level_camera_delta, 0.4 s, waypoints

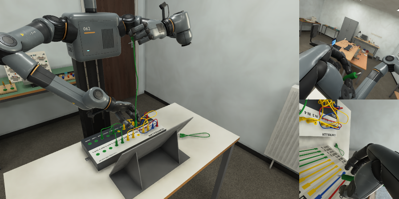R -64 488 689, 65 69 -32, 39 6 92, 35, tips 17 21 123, 26 73 125, 6 73 125, -13 40 67. L -70 112 725, -88 46 11, 21 17 96, 0, tips 16 -33 107, 25 -55 109, 6 -45 66, -13 -42 58. Base. Camera 763, 1 46 89, 100 -2 0

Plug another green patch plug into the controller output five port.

R501499499500500500501t500500500i500500500m500500500r500500501 L500500500500500500499t501496498i500503498m500500500r500501501 B500500500
